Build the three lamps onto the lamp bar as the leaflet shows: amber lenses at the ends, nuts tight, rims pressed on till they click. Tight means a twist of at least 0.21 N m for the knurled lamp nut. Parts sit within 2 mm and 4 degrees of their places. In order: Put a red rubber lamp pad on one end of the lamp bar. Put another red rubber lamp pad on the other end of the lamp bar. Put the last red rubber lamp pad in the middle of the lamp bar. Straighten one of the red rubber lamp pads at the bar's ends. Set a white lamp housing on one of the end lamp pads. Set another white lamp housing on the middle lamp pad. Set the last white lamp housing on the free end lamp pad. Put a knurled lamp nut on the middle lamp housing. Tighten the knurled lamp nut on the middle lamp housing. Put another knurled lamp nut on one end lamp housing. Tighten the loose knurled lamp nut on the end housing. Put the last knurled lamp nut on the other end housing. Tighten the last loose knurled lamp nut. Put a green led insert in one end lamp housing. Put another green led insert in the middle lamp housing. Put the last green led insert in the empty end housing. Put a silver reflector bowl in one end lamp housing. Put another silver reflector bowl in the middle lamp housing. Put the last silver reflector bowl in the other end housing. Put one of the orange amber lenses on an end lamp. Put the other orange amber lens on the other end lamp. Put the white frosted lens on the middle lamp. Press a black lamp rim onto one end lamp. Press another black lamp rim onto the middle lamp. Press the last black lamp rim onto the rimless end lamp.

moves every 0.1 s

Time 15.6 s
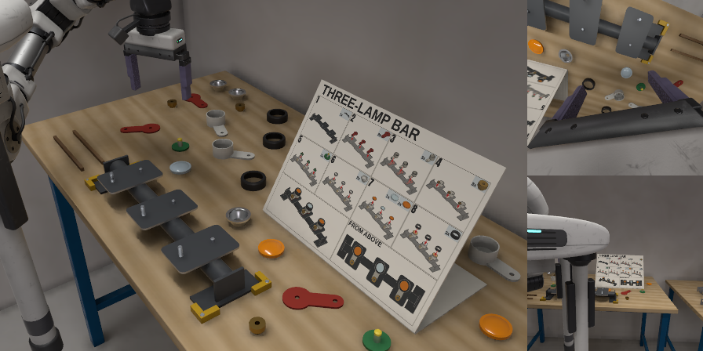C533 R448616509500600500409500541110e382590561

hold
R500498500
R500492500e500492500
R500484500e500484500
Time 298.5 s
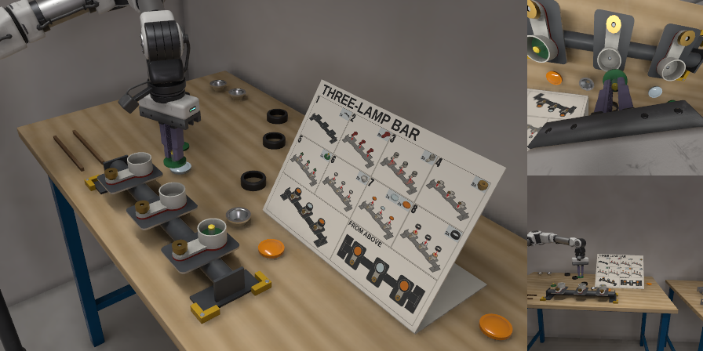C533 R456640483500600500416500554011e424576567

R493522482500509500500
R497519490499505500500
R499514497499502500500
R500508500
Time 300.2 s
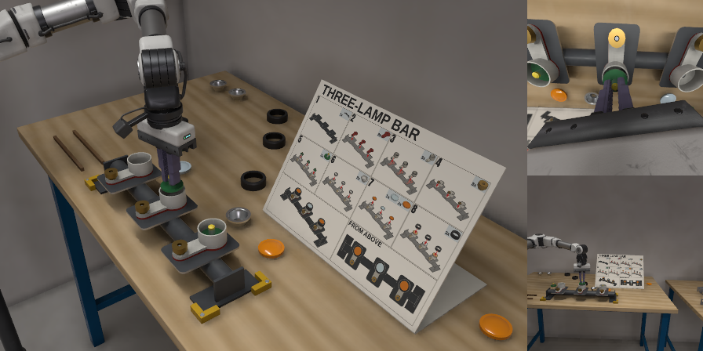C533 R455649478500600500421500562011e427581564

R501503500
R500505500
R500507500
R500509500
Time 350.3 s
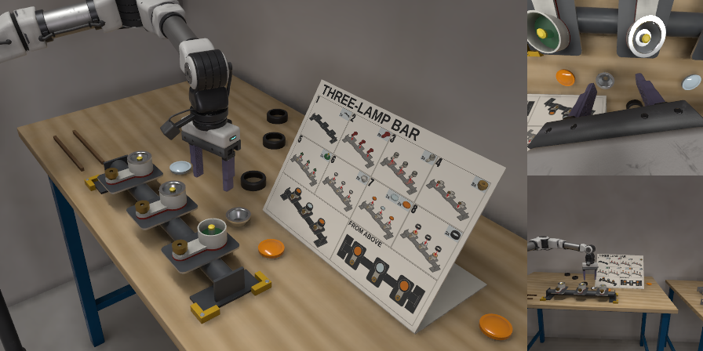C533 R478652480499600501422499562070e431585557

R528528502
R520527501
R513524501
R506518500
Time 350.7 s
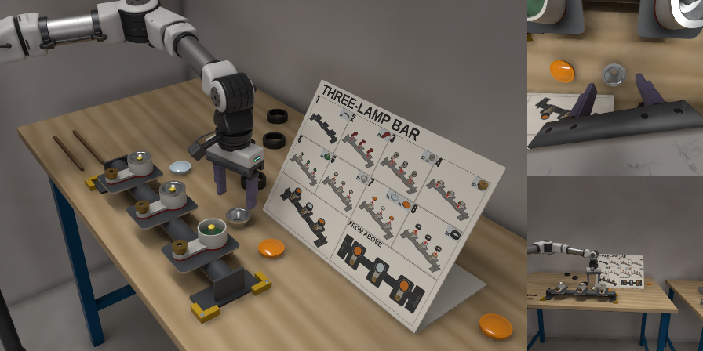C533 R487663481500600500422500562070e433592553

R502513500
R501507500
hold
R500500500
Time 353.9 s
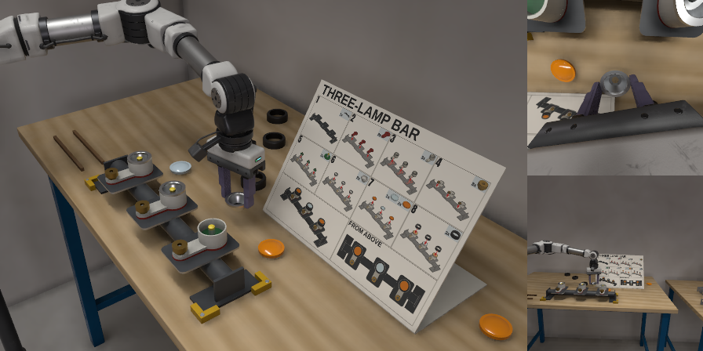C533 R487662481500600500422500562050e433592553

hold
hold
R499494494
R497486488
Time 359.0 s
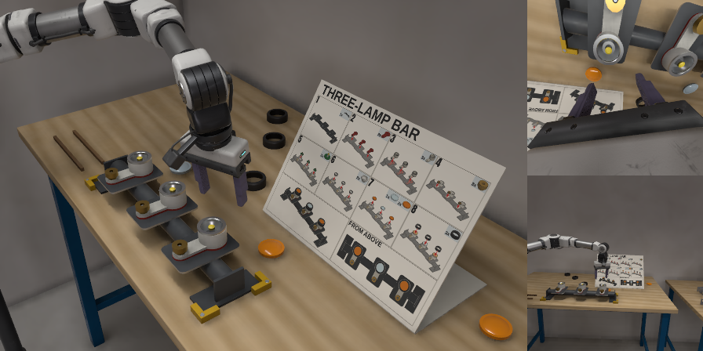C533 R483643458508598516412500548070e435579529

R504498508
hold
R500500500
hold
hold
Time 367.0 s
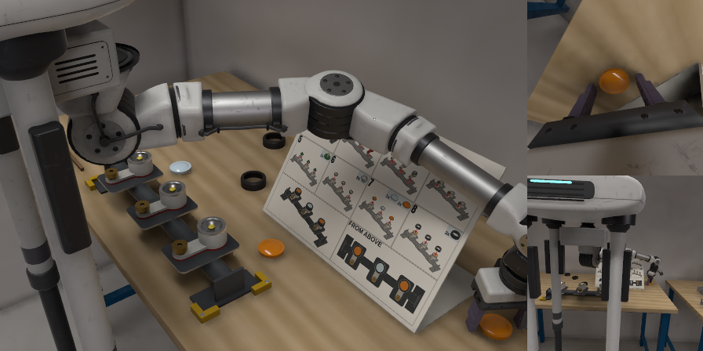C533 R595675410498598521400500492066e529597455

R500500500500500500460
R500500500500500500460
R500500500500500500490
R500500500500500500490
R500500500500500500490
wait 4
R500490500
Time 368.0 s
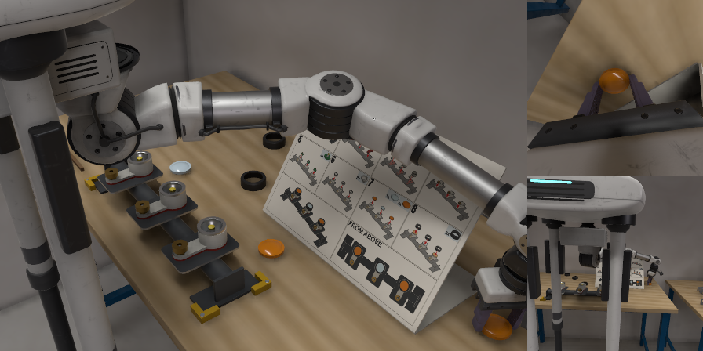C533 R595675410498598521400500492049e529597455

R500480500
R500476500
R500480500
R500488500
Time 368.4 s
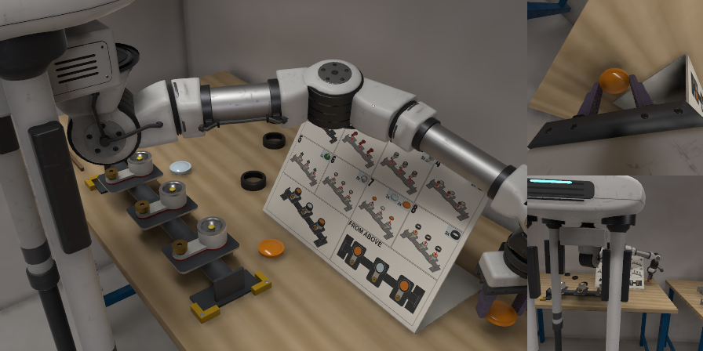C533 R595666410498598520400500492049e528592456

hold
hold
hold
R499491499
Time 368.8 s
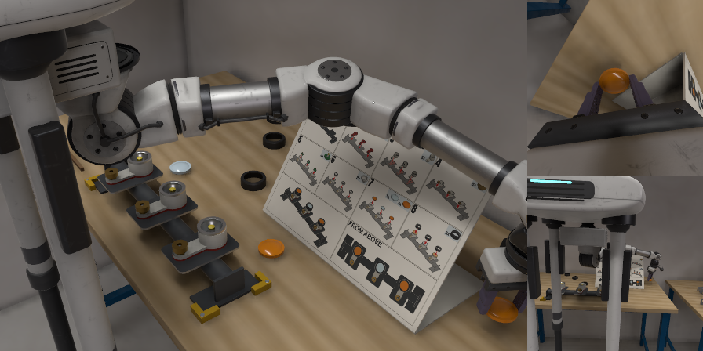C533 R595665410498598521400500492049e528592456

R497482499501501500500
R494472498501503500500
R491467497500506500500
R486465496500510500500
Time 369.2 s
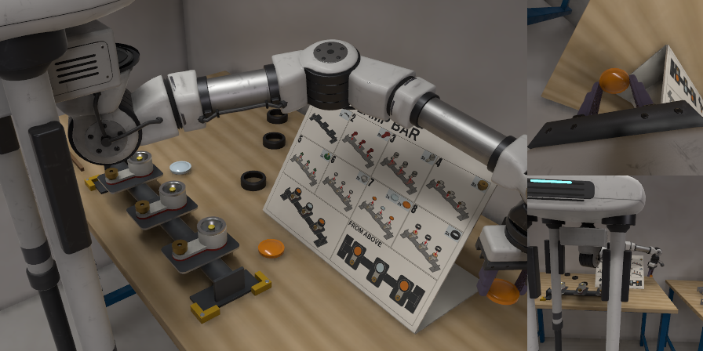C533 R592652409500598521400500499049e527585458

R481467494500514500500
R477475492500516500500
R475484491500517501500
R475492491500516501500
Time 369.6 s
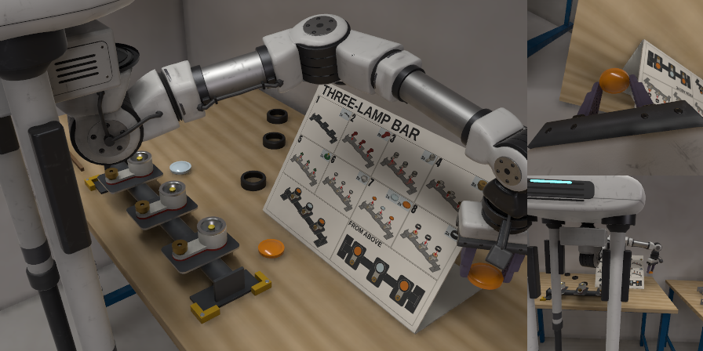C533 R582643405505598521403501523049e524577464

R476497491500514501500
R480500493500511500500
R484502494500507500500
R491502497500503501500
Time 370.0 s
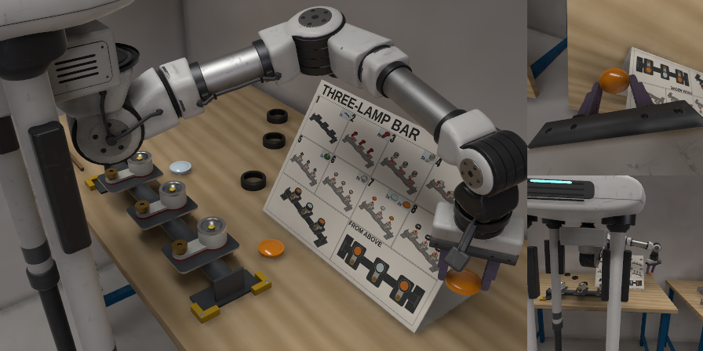C533 R574643402508598520407500537049e523575467

hold
hold
hold
B498502500
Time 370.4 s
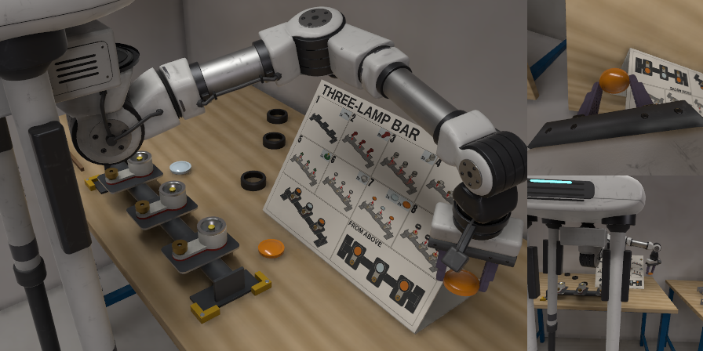C533 R574643402507598520407500537049e523575467

B495507500
B492512500
B489518500
B485523500
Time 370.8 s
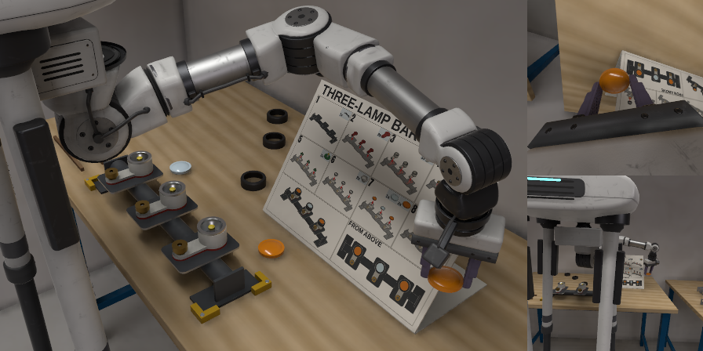C533 R567643404507598520407500537049e517575469

B482527500
B480530500
B478534500
B476537500
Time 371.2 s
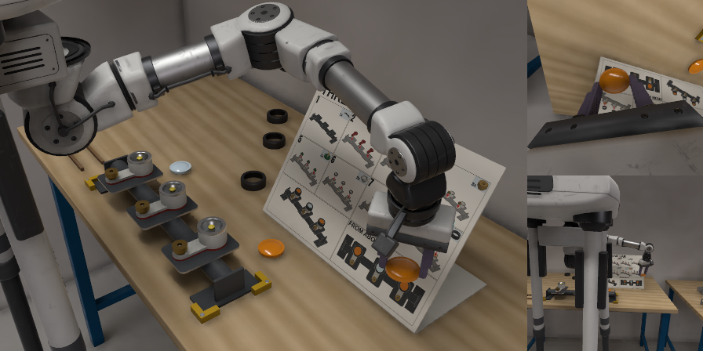C533 R552643410507598520407500537049e503575474

B474539500
B473541500
B472542500
B472542500
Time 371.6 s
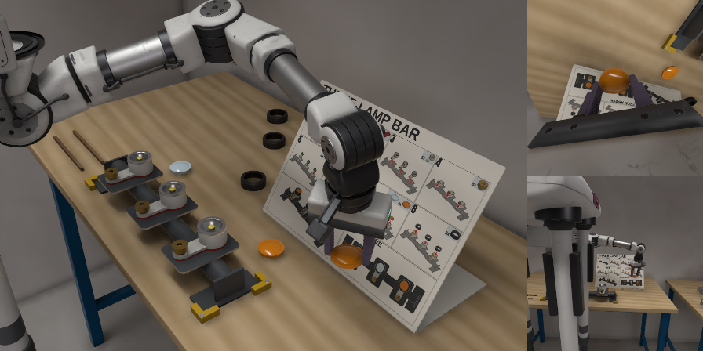C533 R531643417508598520407500537049e483575482

B472542501
B473542501
B474541500
B475538500
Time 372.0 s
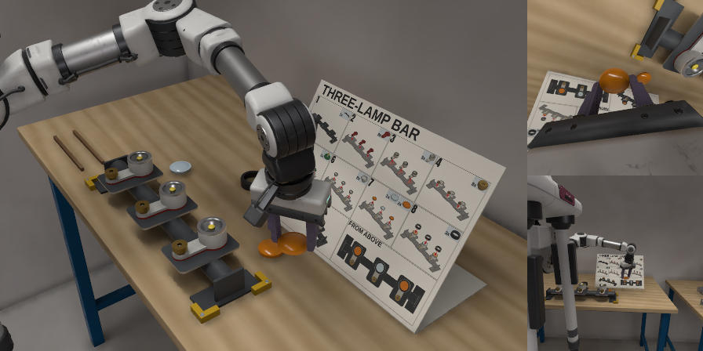C533 R511643425508598520407500537049e462575489

B476535500
B478532500
B481529500
B484525500
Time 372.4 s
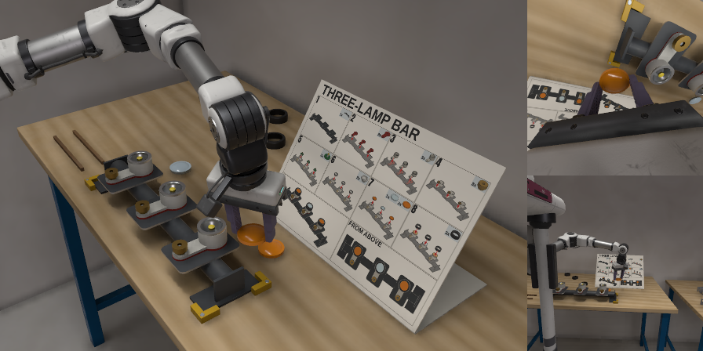C533 R495643430508598520407500537049e446575495

B487520500
B490515500
B493510500
B497505500
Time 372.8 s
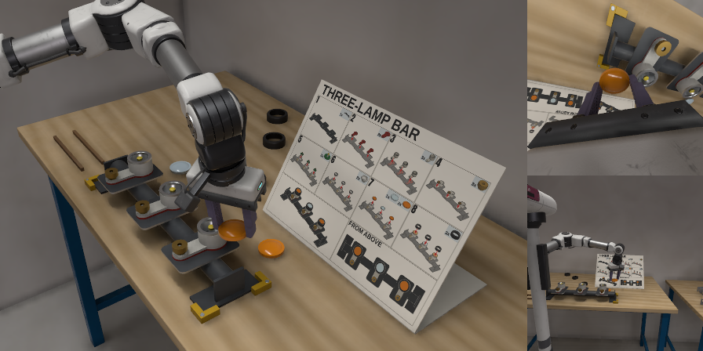C533 R488643433508598520407500537049e437575498

hold
hold
hold
hold
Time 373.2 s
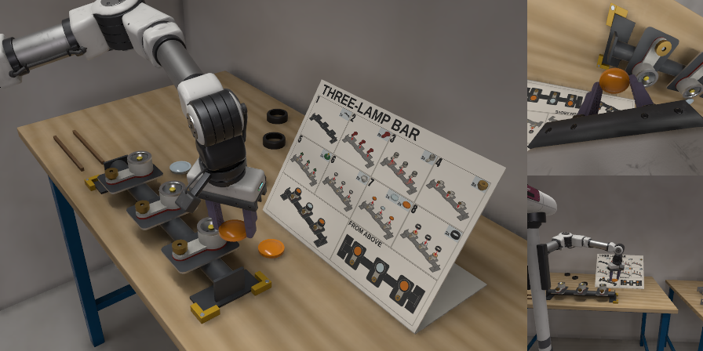C533 R489643433507598520407500537049e438575498

hold
hold
R496498506500502500500
R491496512500505500500
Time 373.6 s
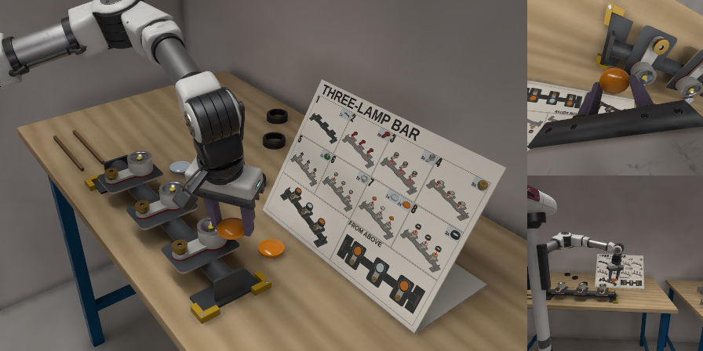C533 R488642434508598520408500539049e437575499

R487496519500509500500
R484498523500512500500
R483502525500513500500
R484507523500513501500
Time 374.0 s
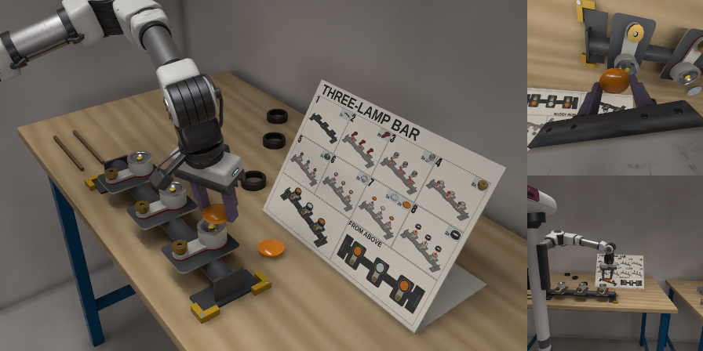C533 R481642444512598518416500555049e432572511

R488513518500510501500
R492517511500507500500
R496516505
R499513502500501500500
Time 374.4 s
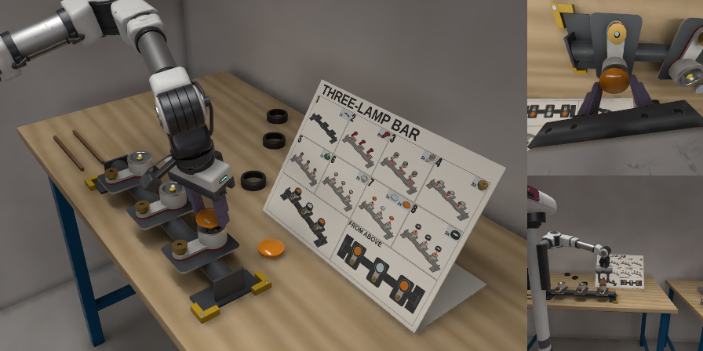C533 R478649448513598517421500562049e429575517

R500507501
hold
hold
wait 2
R501501501499500502500
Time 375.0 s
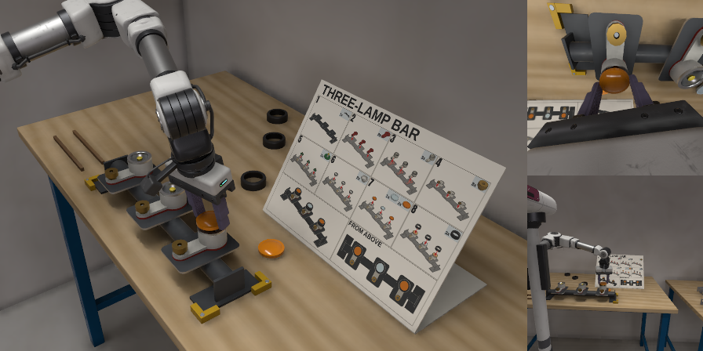C533 R478650448513598517421500562049e429576517

R501502502
R501503502499500502500
R500503501500500501500
R500504500
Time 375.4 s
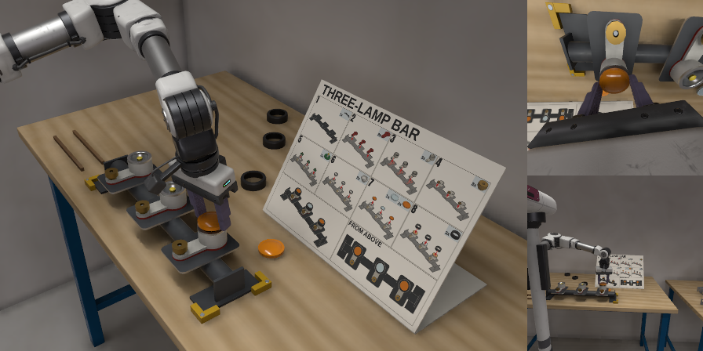C533 R478651449510598516421498562049e429577518

R500505499
hold
R500501500
hold
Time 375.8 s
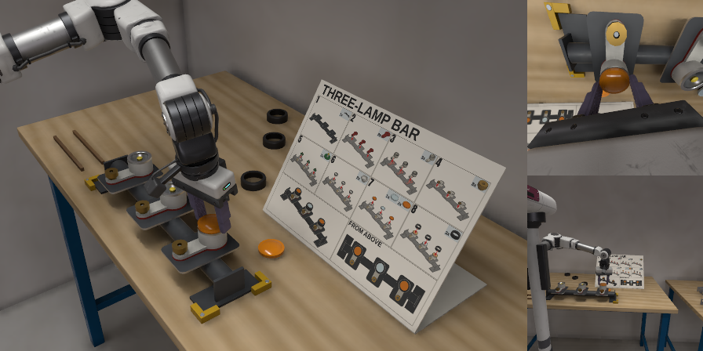C533 R478652449511598516421499562049e429577518

hold
R500501500500500500515
hold
hold
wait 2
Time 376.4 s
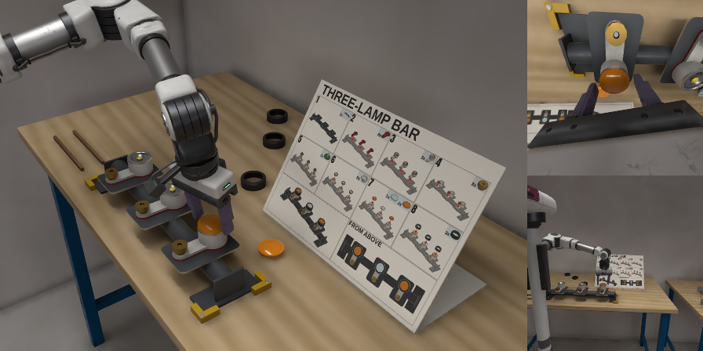C533 R478653449511598516421499562064e429577518

hold
hold
hold
R500491500499500501500
R502483501498500501506
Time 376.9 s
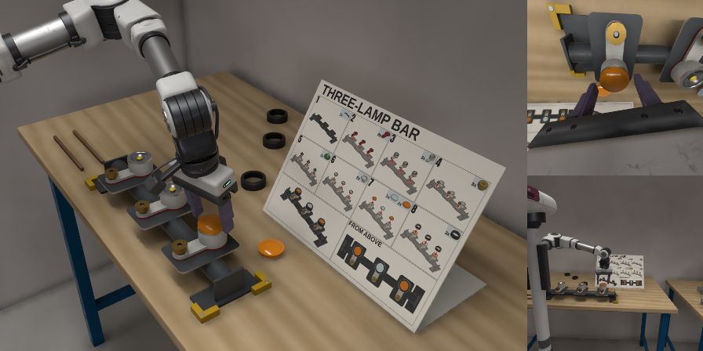C533 R478650449510598515421499562064e429577518

R509480503498498501500
R517484506498497502500
R524492508497496502500
R529503510496494502500
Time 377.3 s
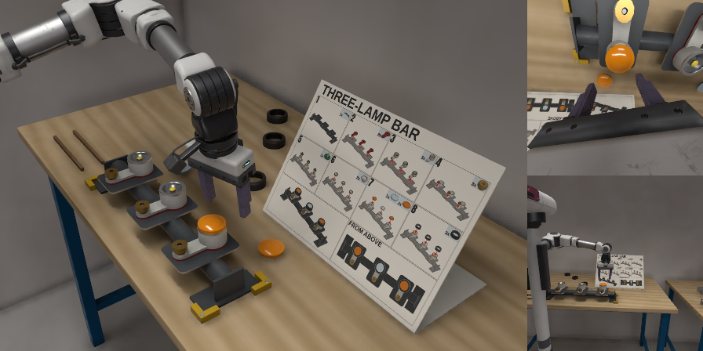C533 R486645452506599511418499558070e429576518

R532515511496492502500
R532526511496491502500
R530531510495491502500
R526532509495491502500
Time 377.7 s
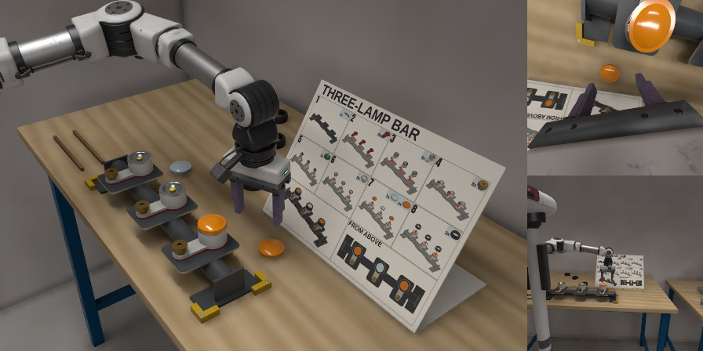C533 R499656457501600504411499546070e432585516

R519530506496493501500
R512527503497495500500
R507521502498497500500
R503514500
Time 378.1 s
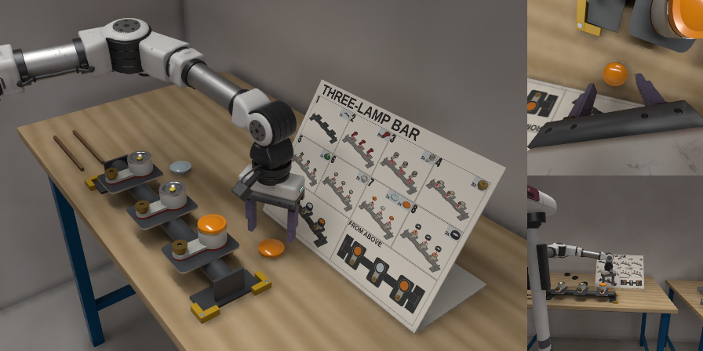C533 R504666458500600500408500540070e434593514

R501507500499499500500
hold
hold
hold
hold
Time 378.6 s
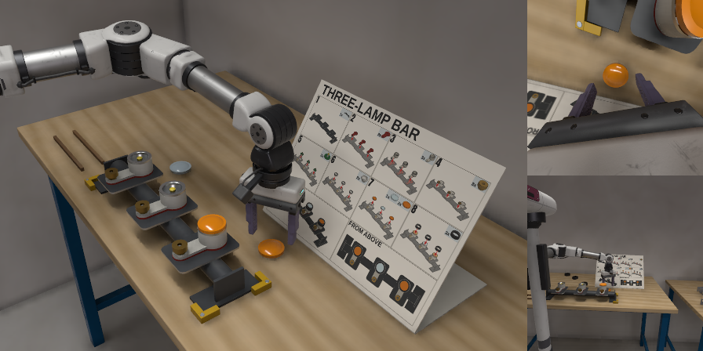C533 R504668458500600500408500540070e434594514

R499509499
R499517499
R499519500
R500514500
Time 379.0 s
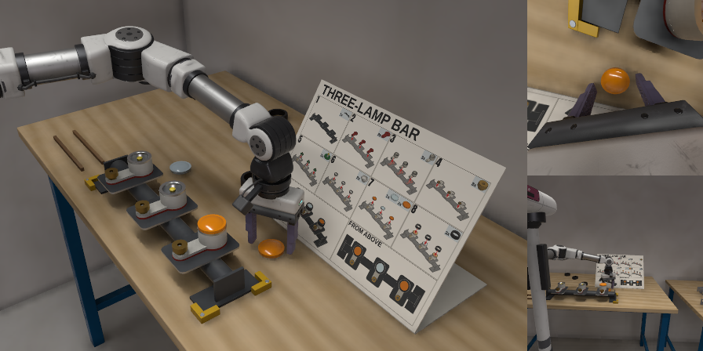C533 R504674458500600500408500540070e434597514

R500508500
hold
R500500500
R500500500500500500460
R500500500500500500460
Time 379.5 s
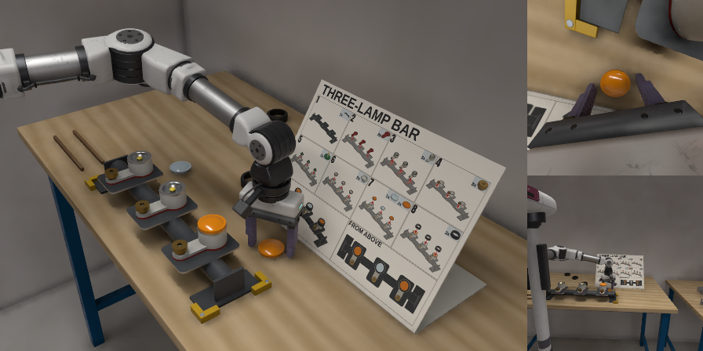C533 R504675458500600500408500540070e435598513

R500500500500500500460
R500500500500500500460
R500500500500500500460
R500500500500500500490
R500500500500500500490
R500500500500500500490
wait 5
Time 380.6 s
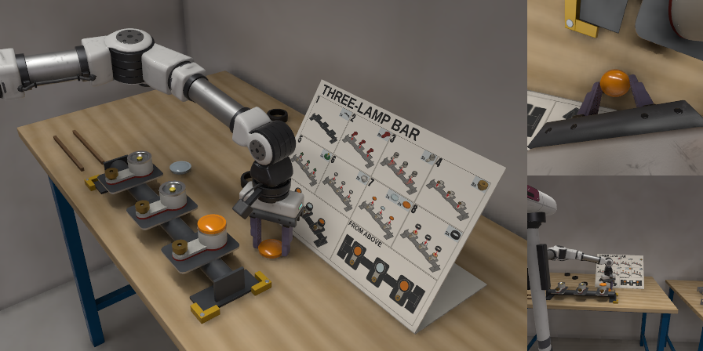C533 R504675458500600500408500540049e435598513

R500489500
R500479500
R500476500
R499479500
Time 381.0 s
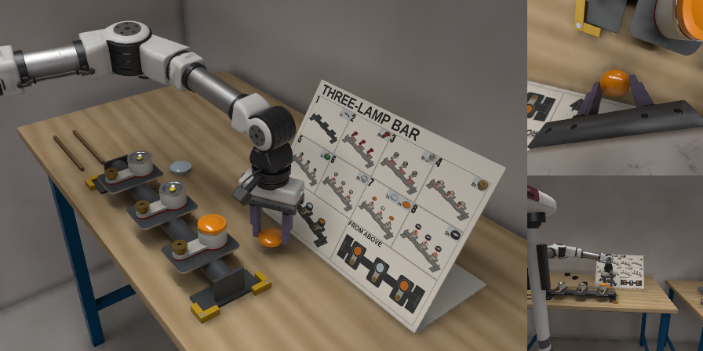C533 R504666458500600500408500540049e434593514

R500487500
hold
hold
hold
R493496505
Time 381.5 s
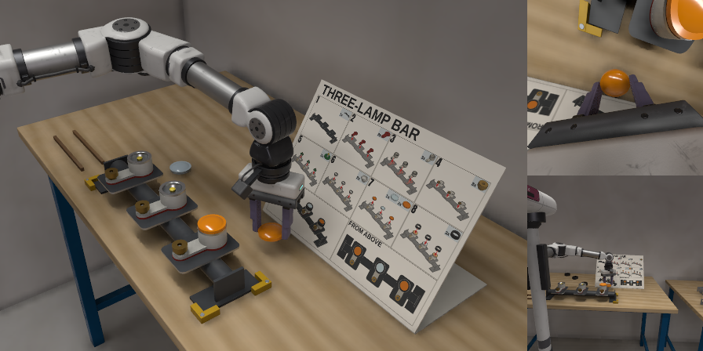C533 R504665458500600500408500540049e434593514

R485492511500501500500
R478488517500502500500
R472485520500503501500
R466482524500503501500
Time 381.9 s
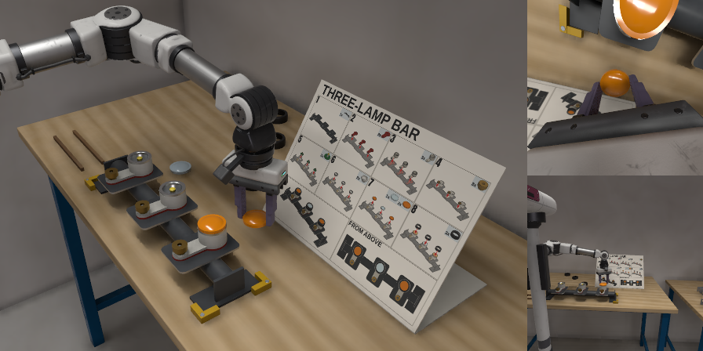C533 R495660464500600500409500542049e428589524

R463480526500503500500
R462480527500504500500
R461480528500505501500
R461481528500505501500
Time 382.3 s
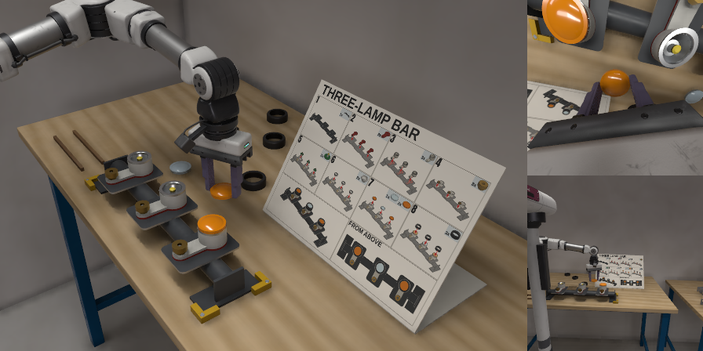C533 R479651476501600500412501547049e413582539

R462481527500505501500
R462482527500505501500
R461483528500505501500
R460486529500505501500
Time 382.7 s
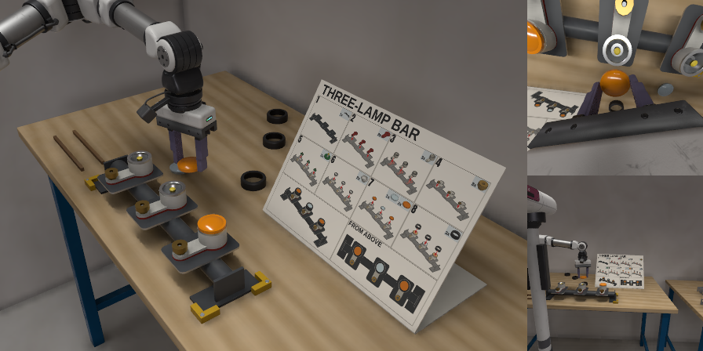C533 R462644488501600500416501554049e396577550

R460488529500504501500
R460492529500504501500
R460496529500504501500
R462503527500504500500
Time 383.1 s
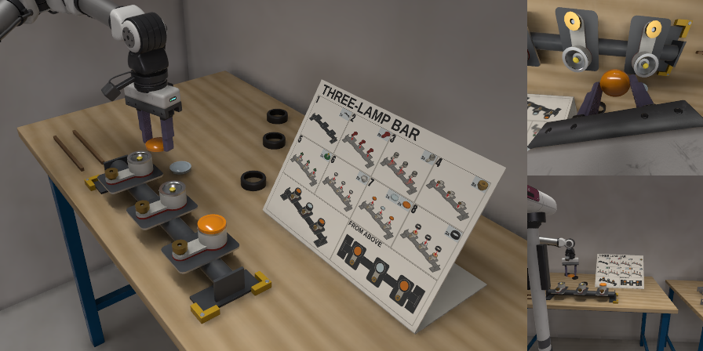C533 R444640500500600500419500559049e374575558

R468509523500503500500
R477515517500502501500
R485519511
R493518505500501500500
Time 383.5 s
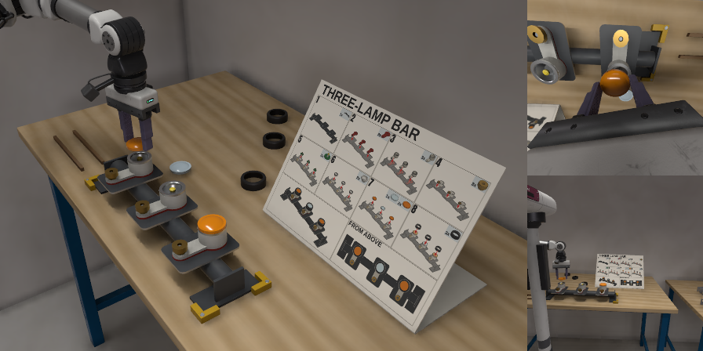C533 R433646508500600500421500562049e360579561

R497514501
R499508500
hold
hold
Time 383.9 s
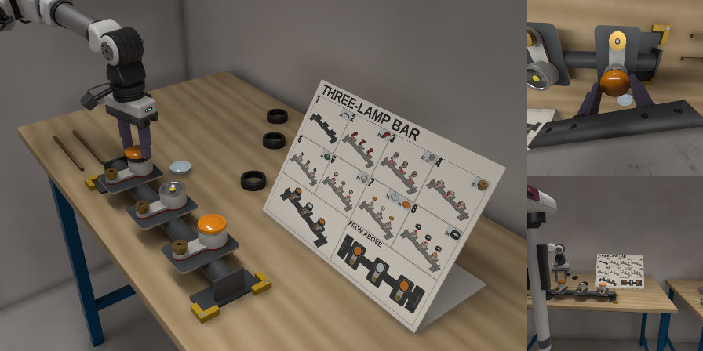C533 R432650508500600500422500562049e359581561

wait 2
R501500502
R502501503
R501502502
R501503500
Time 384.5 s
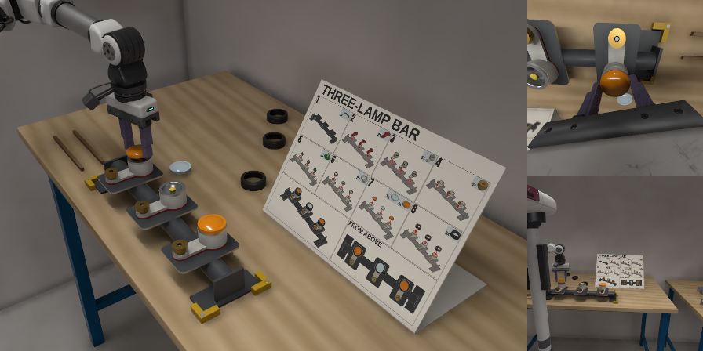C533 R433650509500600500422500562049e359581561

R500505500
R500505500
R500505500
R500504500
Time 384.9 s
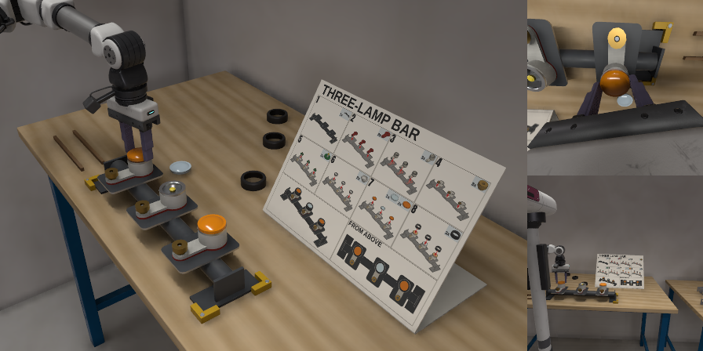C533 R433652509500600500422500562049e360582561

hold
hold
R500501500500500500515
hold
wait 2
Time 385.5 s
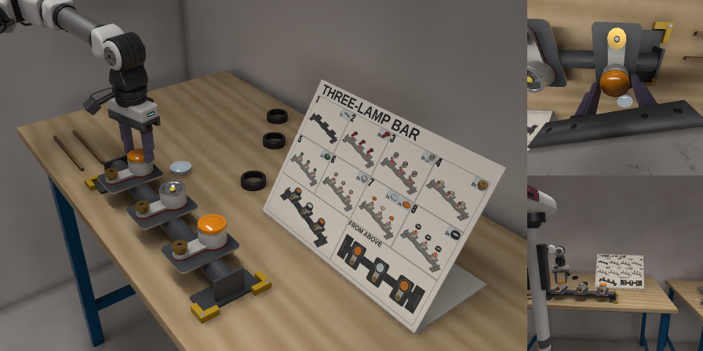C533 R433653509500600500422500562062e360582561

hold
hold
hold
hold
R500491500
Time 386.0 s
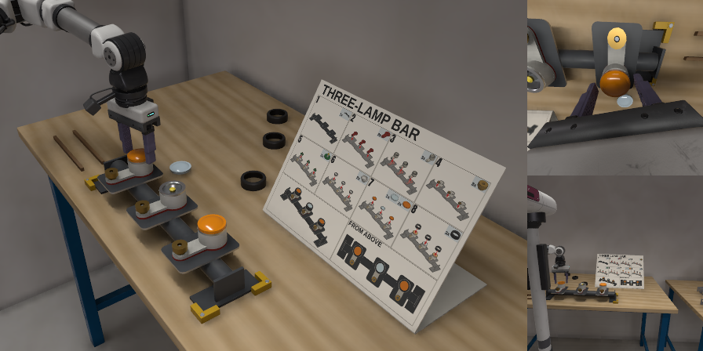C533 R433653509500600500422500562064e360583561

R501482502500500500506
R506480508
R511483514
R516491521
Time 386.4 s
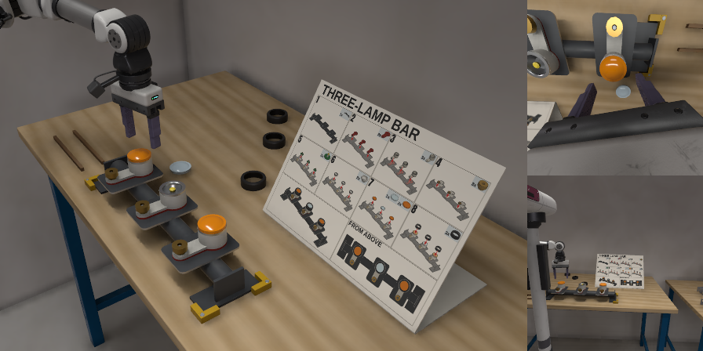C533 R437645515500600500422500562070e359579561

R519501526
R522514529
R523525530
R521531528
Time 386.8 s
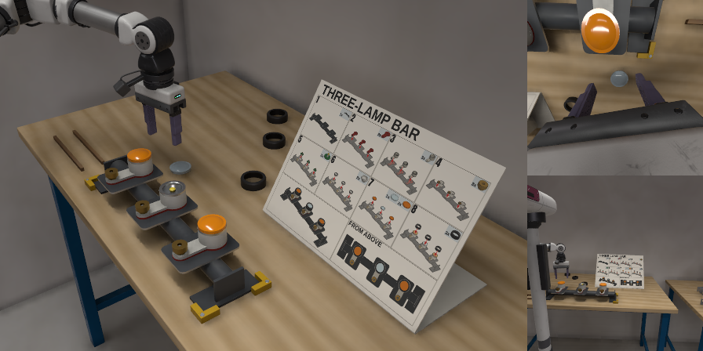C533 R445652526499600499422500562070e362583561

R518533524501500499500
R513531516
R507528510
R503521505
